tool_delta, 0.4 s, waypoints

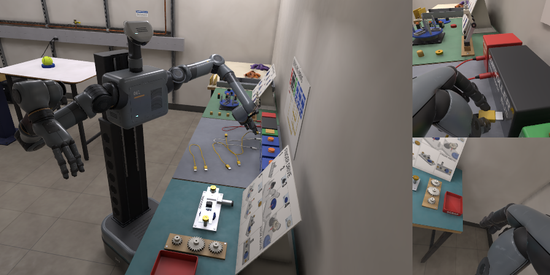R -399 473 711, 0 100 0, 78 0 -63, 96, tips 17 -13 122, 29 106 123, 6 107 125, -18 107 121. L 327 740 1518, 55 83 -2, -1 -2 -100, 0, tips 14 -35 123, 24 -58 125, 6 -45 63, -14 -43 56. Base. Camera 789, 2 46 89, 100 -4 0

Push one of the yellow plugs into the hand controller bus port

R500500500 L489499494t508489497i499513495m500500500r500500499 B500500500
